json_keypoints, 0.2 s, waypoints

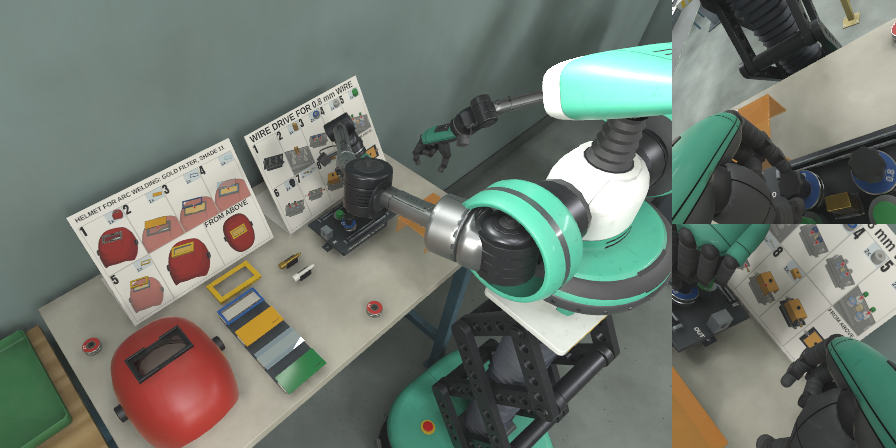R 456 -100 151, 0 1 -100, 89 45 0, 32, tips 15 14 124, 15 79 125, 6 44 74, -10 40 66, -21 39 59. L 480 96 104, 0 1 -100, 94 34 0, 14, tips 14 -26 125, 15 -66 126, 7 -45 63, -10 -43 57, -22 -41 52. Base. Camera -215 739 1032, 54 -41 -73, -61 -79 0
{"right": {"points": [455.7, -101.0, 271.3, 432.4, -112.1, 151.3, 479.0, -88.5, 151.4], "thumb": [15.5, 14.2, 124.4], "index": [15.2, 79.3, 125.3], "middle": [6.5, 43.6, 73.9], "ring": [-9.9, 40.0, 66.2], "little": [-21.3, 38.5, 59.2]}, "left": {"points": [480.3, 95.5, 224.1, 496.4, 102.0, 104.1, 464.1, 90.3, 104.1], "thumb": [14.1, -26.3, 124.5], "index": [14.9, -66.3, 126.0], "middle": [6.5, -44.9, 63.5], "ring": [-10.3, -42.6, 56.9], "little": [-21.6, -41.5, 51.5]}, "base": [0.0, 0.0, 0.000]}

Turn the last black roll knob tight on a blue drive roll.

{"right": {"points": [456.1, -101.8, 271.4, 431.9, -112.1, 151.3, 479.5, -88.1, 151.5], "thumb": [15.3, 13.6, 124.2], "index": [15.2, 79.4, 125.3], "middle": [6.2, 42.8, 73.2], "ring": [-9.9, 40.0, 66.3], "little": [-20.6, 38.7, 58.6]}, "left": {"points": [481.0, 96.2, 223.1, 494.6, 109.0, 103.1, 466.6, 84.5, 103.1], "thumb": [14.2, -23.8, 124.5], "index": [15.0, -68.3, 126.0], "middle": [6.4, -45.1, 63.0], "ring": [-10.4, -42.6, 56.8], "little": [-21.2, -41.5, 51.6]}, "base": [0.1, -0.4, 0.000]}
